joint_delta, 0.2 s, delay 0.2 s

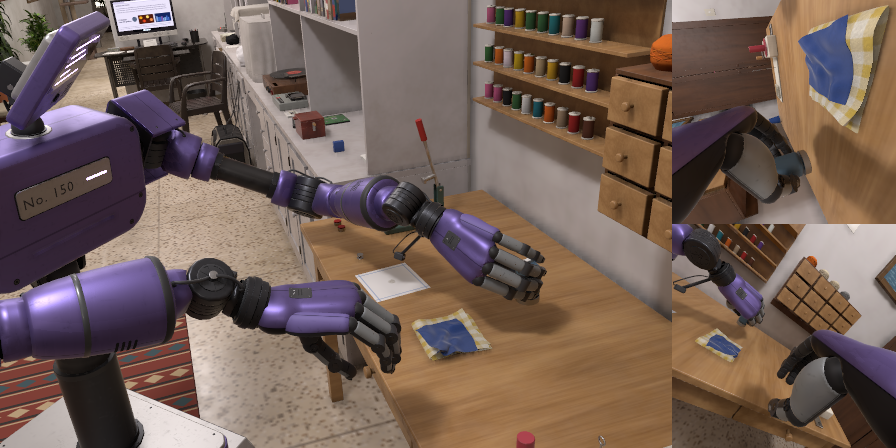R joints 104 30 -102 94 44 -32 60, 956 -14 148, 34 24 -91, 74 52 42, 50, tips 26 44 218, 37 120 219, 7 120 219, -22 121 213, -48 124 191. L joints 64 33 -43 78 24 -45 -38, 1141 439 108, 70 51 -50, -59 81 -2, 46, tips 27 -44 217, 37 -116 220, 7 -116 219, -22 -114 213, -48 -114 191. Torso joints 315. Camera 1422 -812 860, -48 77 -42, 86 50 -9

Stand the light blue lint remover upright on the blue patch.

R498501502501495499503501t500500500r500500500l500500500 L471489493607430407575485t500489498i500507498m500502499r501501500l500499500
